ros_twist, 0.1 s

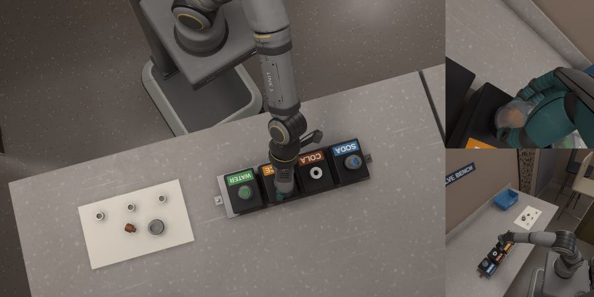R 521 -46 86, 0 2 -100, 84 -54 -1, 29, tips 14 18 104, 18 60 105, 3 61 105. Base. Camera 484 -203 1094, -11 8 -99, 54 84 0

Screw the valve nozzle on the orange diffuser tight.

twist: {linear: {x: -0.001, y: -0.001, z: 0.005}, angular: {x: 0.00, y: 0.01, z: -1.05}}
gripper: {position: 0.015}
thumb: {thumb_x: 0.000, thumb_y: 0.000, thumb_z: 0.000}
index: {index_x: 0.000, index_y: 0.000, index_z: 0.000}
middle: {middle_x: 0.000, middle_y: 0.000, middle_z: 0.000}
cmd_vel: {linear: {x: 0.000, y: 0.000}, angular: {z: 0.00}}
